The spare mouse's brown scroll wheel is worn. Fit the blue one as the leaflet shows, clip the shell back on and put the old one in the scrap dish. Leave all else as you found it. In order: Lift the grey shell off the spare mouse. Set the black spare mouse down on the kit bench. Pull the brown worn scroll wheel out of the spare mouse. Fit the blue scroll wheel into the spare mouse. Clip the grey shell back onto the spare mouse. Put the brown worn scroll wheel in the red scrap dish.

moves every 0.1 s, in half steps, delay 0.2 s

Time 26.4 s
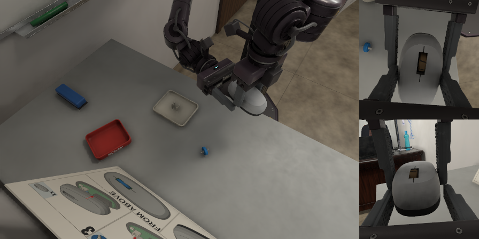C558 R539616334558500419419500442068e511567447 L539613335500600499580501560057e609568391

R503498499
R500498500
hold
R502498501
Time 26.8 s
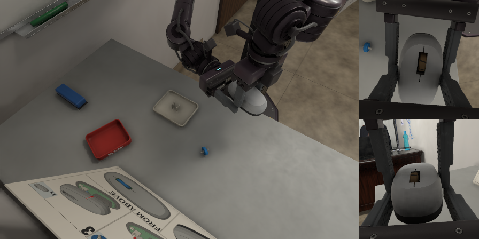C558 R540616333558500418418500442068e511567447 L539613335500600499580501560057e609568391

hold
R501498503500502500460
R501498503500502500460
R502498504499500502460
hold
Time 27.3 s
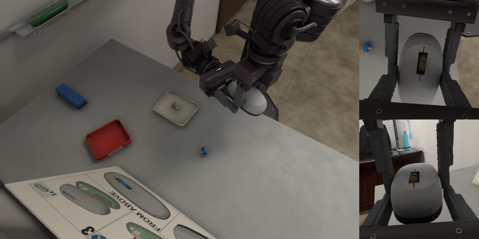C558 R540616333557500418418500443068e512567447 L539613335500600499580501560057e609568391

R502500501500500500460
R502500501500500500490
R501498503500500500490
R501498503500500500490
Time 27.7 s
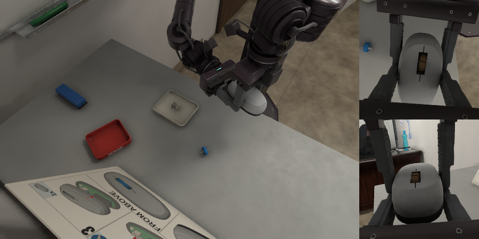C558 R540616333557500418418499443057e512567447 L539613335500600499580501560057e609568391

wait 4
L500496500
hold
L501494503
L501492503
L499492502
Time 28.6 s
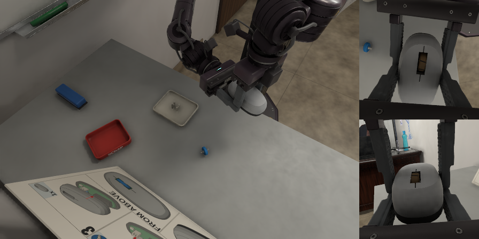C558 R540616333557500418418499443057e512567447 L539613335500600499580501560057e609568390

L501494503
L502496501
L502496501
hold
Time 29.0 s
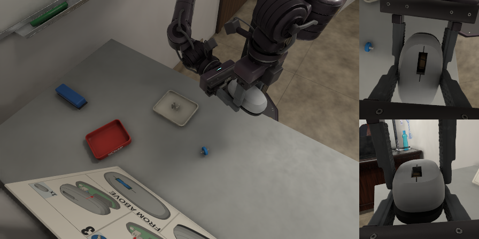C558 R540616333557501418418499443057e512567447 L538612335500600499580501560057e608568391

L501496503
L501494503
hold
L502496501
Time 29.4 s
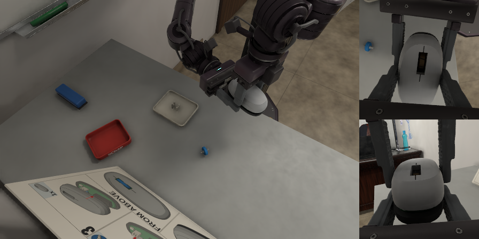C558 R540616333557500418418499443057e512567447 L538611335500600499580501560057e608568391

L502494501
hold
L501496503
L501494503
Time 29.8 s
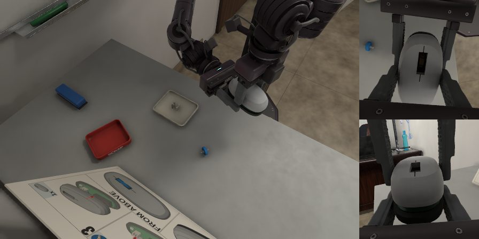C558 R540616333557500418418499443057e512567447 L539610335500600499580501560057e608568391

hold
L502496501
L502496501
hold
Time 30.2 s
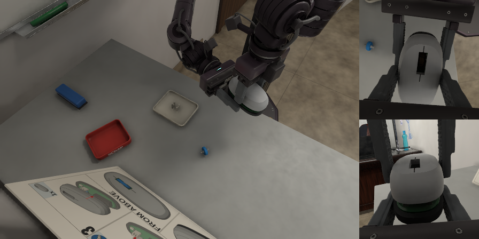C558 R540616333557500418418499443057e512567447 L539609335500600499580501560057e608568391

L501496503
hold
hold
hold
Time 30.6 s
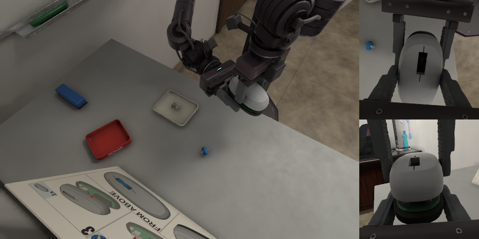C558 R540616333557500418418499443057e512567447 L539609335500600499580501560057e608568391

L502494501
L500486500
L499476502501500498500
L500472500
L503480492
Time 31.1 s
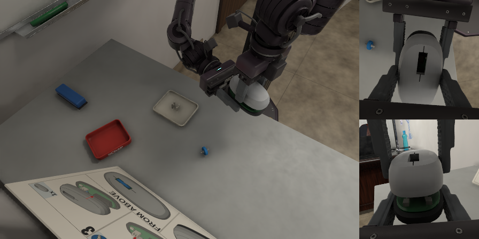C558 R540616333557500418418499443057e512567447 L538606335500600500580500560057e606568391

L504492479
R502498501 L507496457
L511496436
L513498425
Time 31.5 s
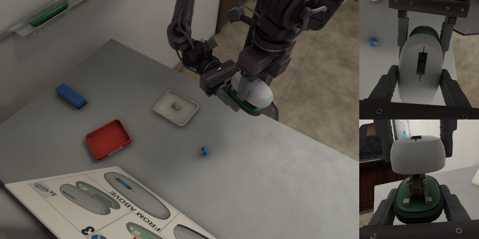C558 R540616333557500418418499443057e512567447 L539604329500600500580500560057e602568390

L513500422
L511500428
L509500439
L507512445
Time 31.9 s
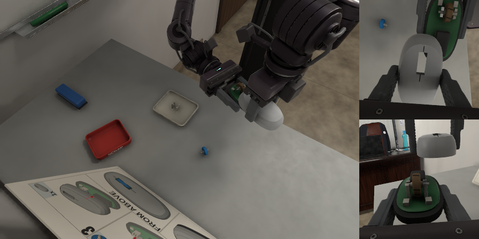C558 R540616333557500418418499443057e512567447 L541604314500600501580499560057e595568382

L507528449
L507542452
L508552455
L504558464
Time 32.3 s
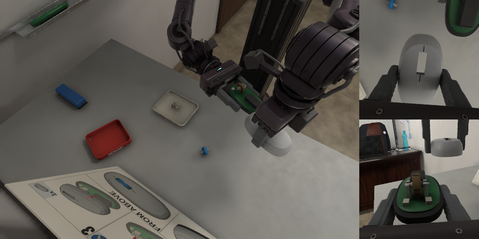C558 R540616333557500418418499443057e512567447 L543609302501600500580499560057e594567374

L501558472
L501558484
L501556491
L502556494
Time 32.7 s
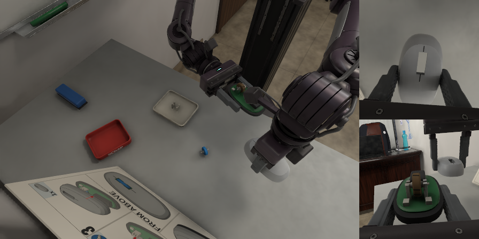C558 R540616333557501418418499443057e512567447 L544622294501600500580499560057e595567367

L502558497
L501558498
L500554500
L502546501
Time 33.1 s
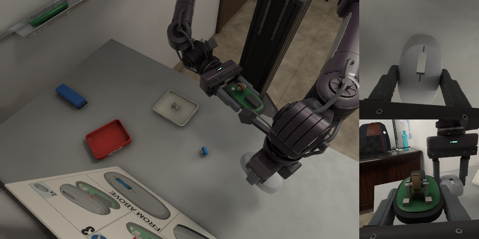C558 R540616333557501418418499443057e512567447 L544637292501600500580499560057e597566363

L501536503
L501524503
L501512503
L501504503
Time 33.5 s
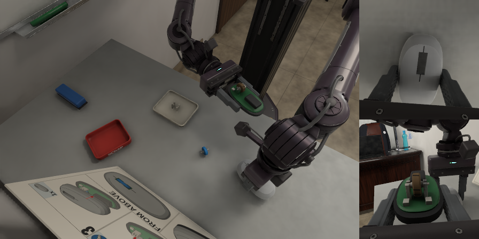C558 R540616333557501418418499443057e512567447 L544646292500600500580500560057e597565360

hold
hold
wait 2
L501502503
L501506503
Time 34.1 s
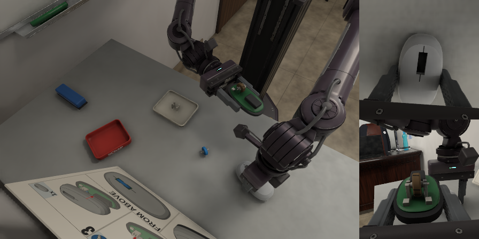C558 R540616333557501418418499443057e512567447 L544646292500600500580500560057e597565360

L501506503
hold
L501500503
L501500503
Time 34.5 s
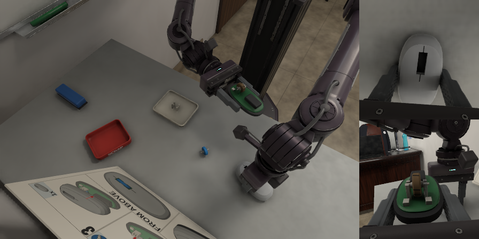C558 R540616333557501418418499443057e512567447 L544648292500600500580500560057e597565360

L502502501
hold
L499500502
L499502502
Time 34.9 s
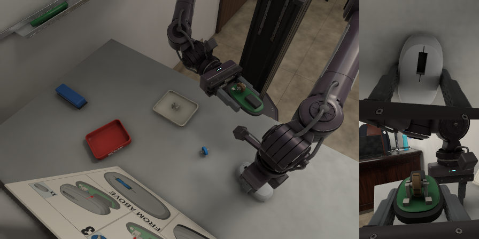C558 R540616333557500418418499443057e512567447 L545649292500600500580500560057e597565360

L501498503
hold
hold
hold
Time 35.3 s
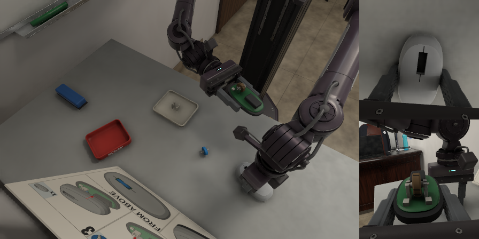C558 R540616333557500418418499443057e512567447 L544649292500600500580500560057e597565360

hold
hold
L501498503500500500514
L501498503500500500513
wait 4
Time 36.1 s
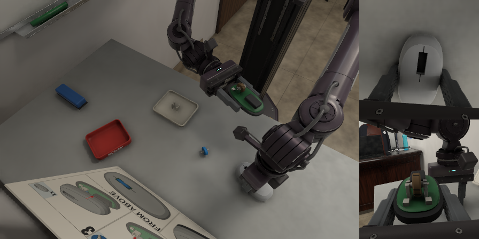C558 R540616333557500418418499443057e512567447 L545649292500600500580500560070e597565360

hold
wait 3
L499490502
L499480502
L499468502
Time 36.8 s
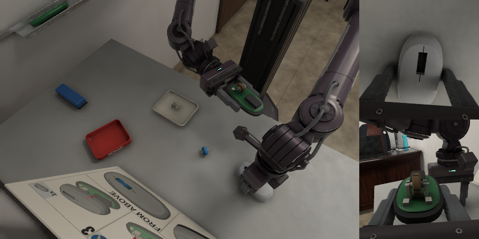C558 R540616333557501418418499443057e512567447 L544647292500600500580500560070e597565360

L499454502
L501442503
L501432506
L498426513
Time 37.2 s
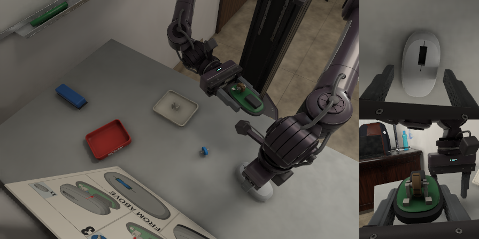C558 R540616333557500418418499443057e512567447 L544637292500600500580500560070e597566362

L497426519500500500500
L497430527
L496432531
L498440537
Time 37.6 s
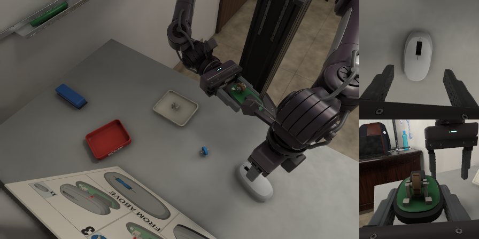C558 R540616333557500418418499443057e512567447 L544621296500600500580500560070e596567369

L495446540
L494448549
L496450557
L498458565
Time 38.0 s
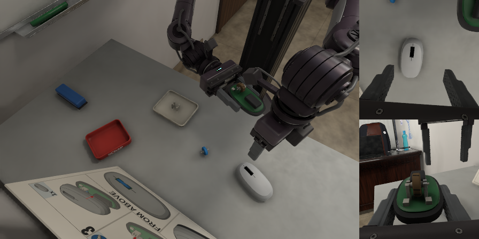C558 R540616333557500418418499443057e512567447 L543610304500600500580500560070e594568377

L496470569
L496484569
L497494567
L501498560
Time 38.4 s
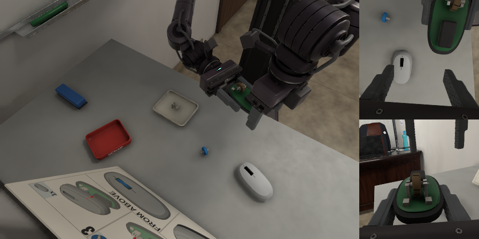C558 R540616333557500418418499443057e512567447 L542603318500600499580500560070e597568386

L500498550
L500500536
L501500524
hold
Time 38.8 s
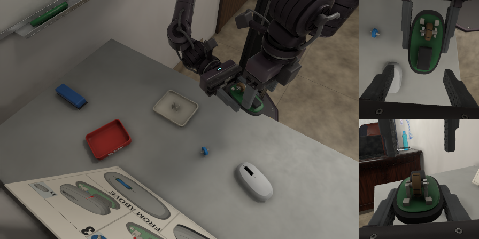C558 R540616333557500418418499443057e512567447 L542603330500600500580500560070e602567392

hold
hold
L501502503500500500464
L499504504500502500500
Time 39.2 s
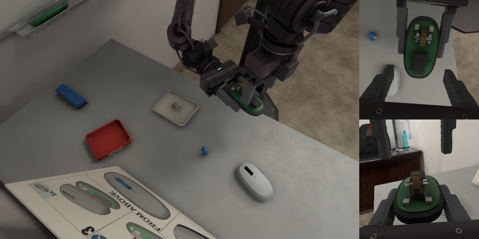C558 R540616333557500418418499443057e512567447 L541603331500600500580500560070e602567393

L498508506
L498512506
L498514506
L499512504499502502500
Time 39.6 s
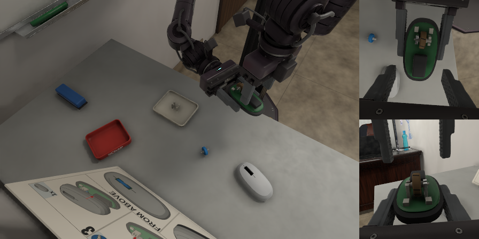C558 R540616333557500418418499443057e512567447 L541605331500600500581500559050e603567393

L501512506
L500514507500502500500
L498514506
L497512505500502500500
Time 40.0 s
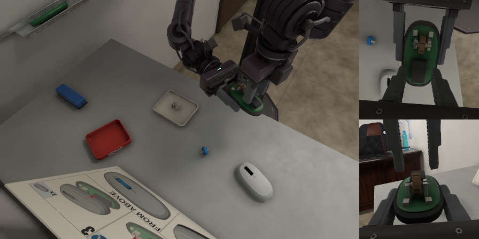C558 R540616333557500418418499443057e512567447 L541609332500600500581500558034e605567393

L499508504
L499504504
L501502503
hold
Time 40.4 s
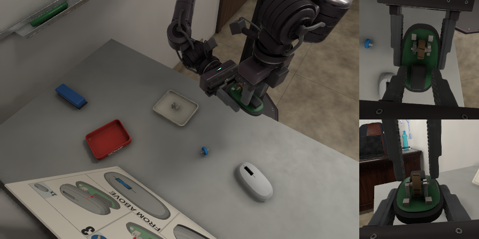C558 R540616333557500418418499443057e512567447 L540611333500600500582500557034e606567392

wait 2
L501500503
L499502502
L499504502
hold
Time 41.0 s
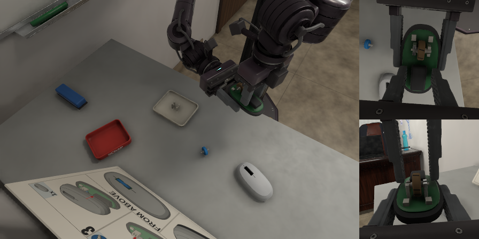C558 R540616333557500418418499443057e512567447 L540612333500600500582500557034e606567392

L502502501
hold
L501502503
hold
